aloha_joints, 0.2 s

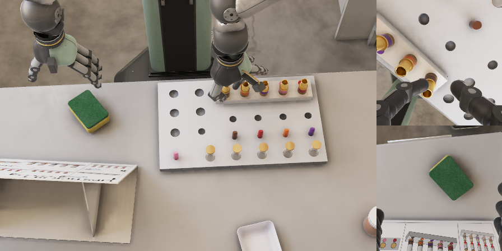R joints -34 142 36 124 -57 28 73, 450 -251 1077, 0 0 -100, 0 100 0, 126, tips 0 -75 145, 23 74 147, 0 74 147, -23 74 147. L joints 115 27 -115 114 -72 16 -55, 460 125 1005, -4 4 -100, 65 -75 -5, 24, tips 0 22 145, 23 -94 136, 0 -20 146, -23 -94 137. Torso joints 763. Base. Camera 1197 31 2255, -46 0 -89, 3 100 -2
[2.003, 0.475, -2.001, 1.996, -1.253, 0.287, -0.954, 0.19, 0.000, 0.022, 0.145, 0.023, -0.094, 0.136, 0.000, -0.020, 0.146, -0.023, -0.094, 0.137, -0.586, 2.477, 0.626, 2.160, -0.990, 0.480, 1.276, 1.00, 0.000, -0.075, 0.145, 0.023, 0.074, 0.147, 0.000, 0.074, 0.147, -0.023, 0.074, 0.147, 0.763, 0.000, 0.000, 0.000]

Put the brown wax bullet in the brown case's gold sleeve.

[1.982, 0.441, -2.051, 1.857, -1.229, 0.297, -1.061, 0.20, 0.000, 0.023, 0.145, 0.023, -0.102, 0.130, 0.000, -0.020, 0.146, -0.023, -0.099, 0.133, -0.588, 2.477, 0.626, 2.160, -0.988, 0.478, 1.277, 1.00, 0.000, -0.075, 0.145, 0.023, 0.074, 0.147, 0.000, 0.074, 0.147, -0.023, 0.074, 0.147, 0.764, 0.000, 0.000, 0.000]
